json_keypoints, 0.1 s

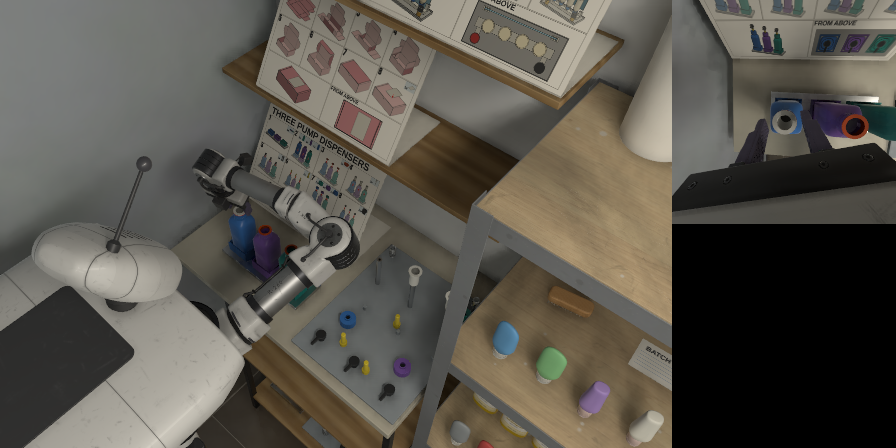R 616 300 192, 30 8 -95, 26 -96 1, 46. Base. Camera 5 -603 1423, 46 43 -78, 67 -74 -1
{"arm": {"points": [580.5, 291.3, 305.8, 607.4, 332.1, 191.4, 624.8, 268.7, 191.7]}, "base": [0.0, 0.0, 0.000]}

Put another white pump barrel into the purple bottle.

{"arm": {"points": [581.1, 289.4, 315.8, 608.0, 330.2, 201.4, 625.4, 266.7, 201.7]}}
